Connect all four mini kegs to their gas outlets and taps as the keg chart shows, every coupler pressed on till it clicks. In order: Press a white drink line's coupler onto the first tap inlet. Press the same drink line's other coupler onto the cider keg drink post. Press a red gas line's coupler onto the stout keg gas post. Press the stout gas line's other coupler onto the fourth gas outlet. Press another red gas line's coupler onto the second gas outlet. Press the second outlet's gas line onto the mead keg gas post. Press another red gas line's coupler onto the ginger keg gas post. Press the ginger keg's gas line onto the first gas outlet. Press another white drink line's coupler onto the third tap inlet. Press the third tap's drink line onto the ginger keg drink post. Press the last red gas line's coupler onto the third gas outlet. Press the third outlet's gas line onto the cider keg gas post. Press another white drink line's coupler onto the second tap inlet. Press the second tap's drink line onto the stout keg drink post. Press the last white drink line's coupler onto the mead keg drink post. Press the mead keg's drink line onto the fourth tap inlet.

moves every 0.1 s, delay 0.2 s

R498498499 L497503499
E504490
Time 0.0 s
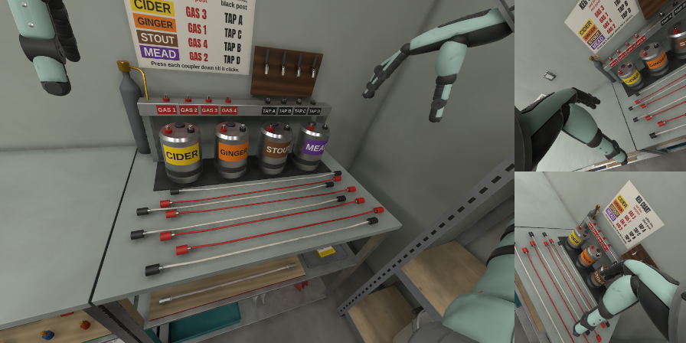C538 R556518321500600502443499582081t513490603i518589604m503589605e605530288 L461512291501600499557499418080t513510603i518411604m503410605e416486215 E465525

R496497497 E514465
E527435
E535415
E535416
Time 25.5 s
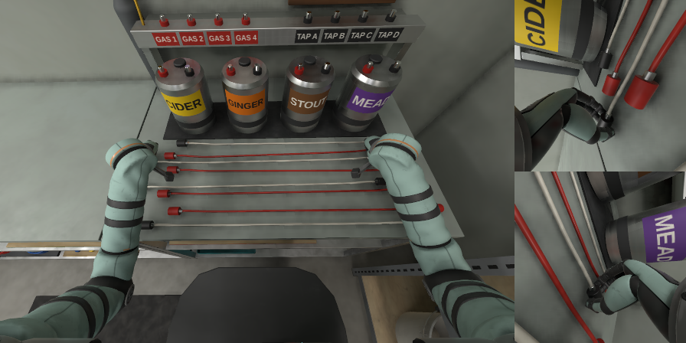C561 R586624329548588502497500600020t513523605i518554606m504555606e592610241 L412624327454589497504499400020t513477605i518443606m503445606e415619237 E500548

Rt503532485i499480491m500490495 Lt500497499i500501499m500502499
Rt505539479i499475488m500487494 Lt502480494i500509496m500507497
Rt505537480 Lt504467486i499518492m501511495
Ri498474487m501486494 Lt504467485i499520492m501511495
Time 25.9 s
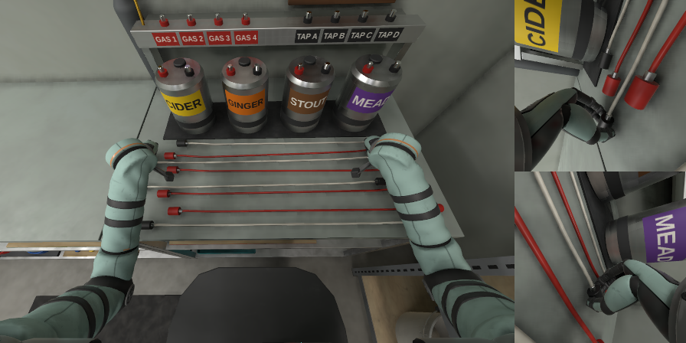C561 R586624329548588502497500600016t513525604i518553606m503554605e592610241 L412624327454589497504499400018t513477604i518446605m503446605e415619237 E500548

Lt502473489i499517494m501510496
Ri499474487
hold
hold
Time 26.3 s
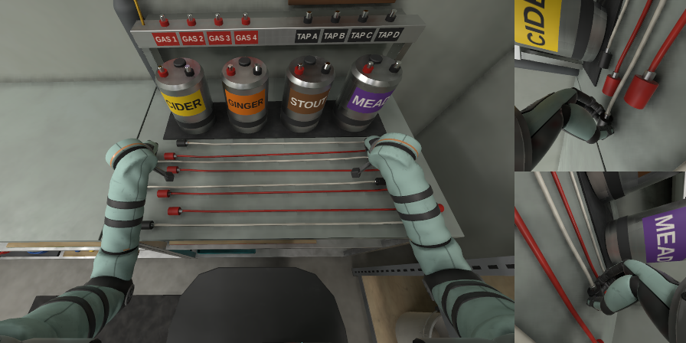C561 R586624329548588502497500600016t513526604i519553606m504554605e592610241 L412624327454589497504499400016t513475604i518446605m504446605e415619237 E500548

E500489
E500466
E500444
E500438
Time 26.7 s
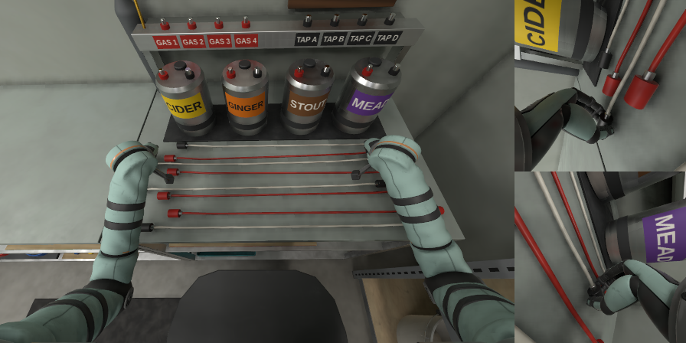C558 R586625328548588502497500600016t513526604i518553606m504554605e592611240 L412625326454589497504499400016t513475604i518446605m504446605e415619236 E500545

E500453
hold
hold
hold
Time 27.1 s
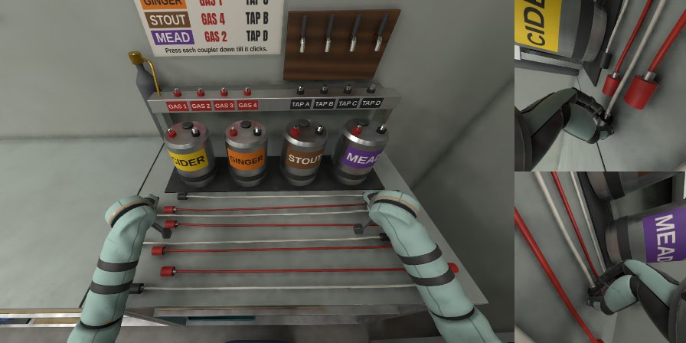C546 R586629325548588501498500600016t513526604i518553606m504554605e591615237 L412630324454589497504499400016t513475604i518446605m504446605e414624233 E500533

hold
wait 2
R497494498500500501500 L500495499501499499500
R495487497501501502500 L501487498501498498500
R494480497502502504500 L503480497502498496500
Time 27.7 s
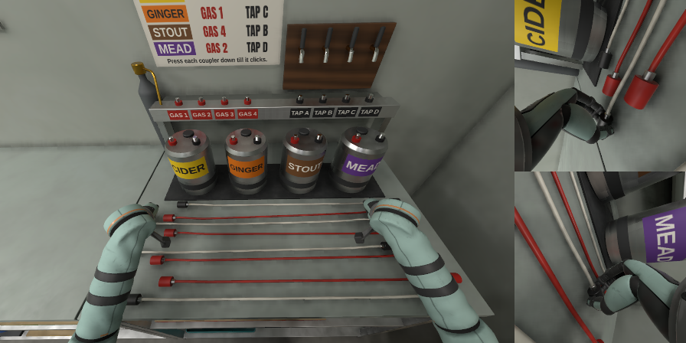C545 R586629325547588501498500600016t513526604i518553606m504554605e591615237 L412630323454589497504499400016t513475604i518446605m504446605e415624234 E500532

R492475498503503505500 L505475497503497495500e516496524
R492474498504504506500 L505475498504495494500t503470486i499519492m500511496e510494526
R492475498504504507500 L504478499505495493500t504467483i499521490m500512495e507494524
R492478498504505507500 L503481500505495492500t503473488i500517493m500510496e506494523
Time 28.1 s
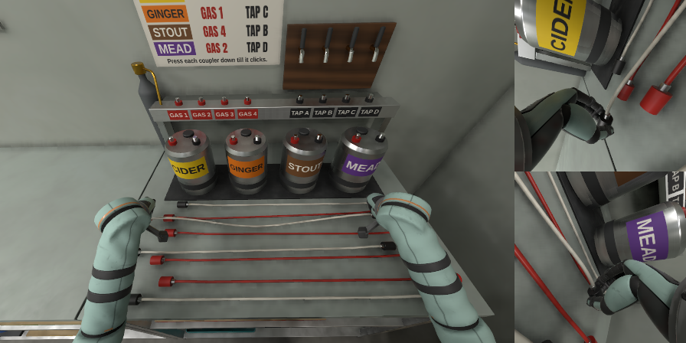C545 R584620324541591503501496600016t513526604i518553606m504554605e587616240 L415620323459591499508503400016t513475604i518446605m504446605e419624239 E500532

R492480499505506508500 L504484501506494491500t503474489e505493522
R492483500505506508500 L504486501506494491500e504493520
R493484500505505508500 L503486501506494492500t502474489
R493485500505505508500 L502487501506494492500e508494517
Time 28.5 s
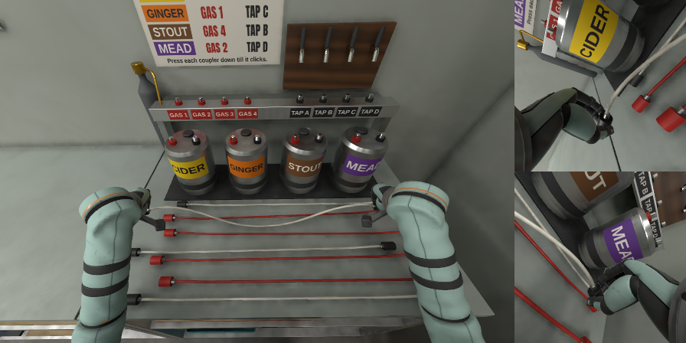C545 R581611324530595507511489599016t513526604i518553606m504554605e582617244 L418611323471595505517510402015t513475604i519446605m503446605e419622243 E500532

R493486501505506508500 L503489500506494491500e503494516
R493486501505506508500 L503490500506494491500
R493487501506505509500 L503491500506495491500e505495514
R493488501506505509500 L504491500506495491500e500494513
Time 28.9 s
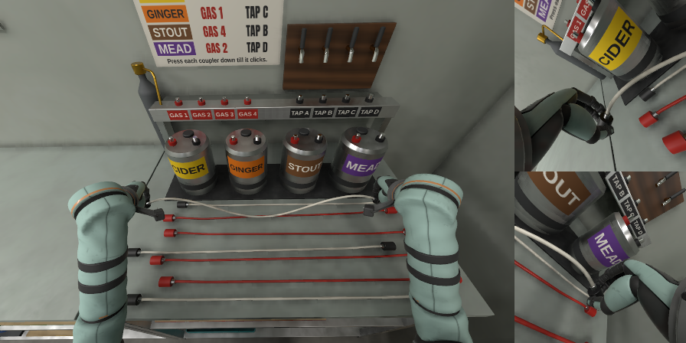C545 R579605326519597513521483596016t513526604i518553605m504554605e576618248 L420605324482598511528516405015t513475604i519447605m503446605e421621245 E500532

R492489500505505508500 L504492499506494492500
R492488500505505508500 L503492499506494491500e504495512
R492488500505505508500 L503492500506495491500e499494512
R492489501505506508500 L503492500506494491500
